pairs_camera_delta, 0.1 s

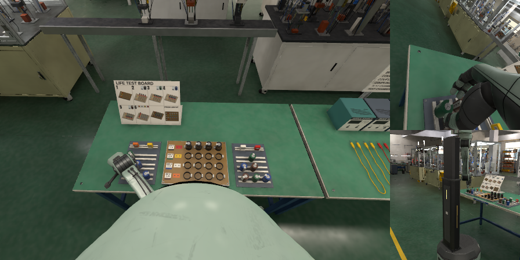R -391 219 926, 1 58 82, -74 -54 39, 45, tips 19 24 148, 31 88 150, 9 88 150, -14 48 80. Base. Head 0 55. Camera 978, 0 -57 -82

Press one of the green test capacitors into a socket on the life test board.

position x=-2 y=+2 z=+3 rotation rx=-0.1 ry=-0.3 rz=+0.1 grip=+1 thumb thumb_x=+0 thumb_y=+0 thumb_z=+0 ring ring_x=+0 ring_y=+0 ring_z=-1 | base forward=+0 left=+0 turn_left=+0.0
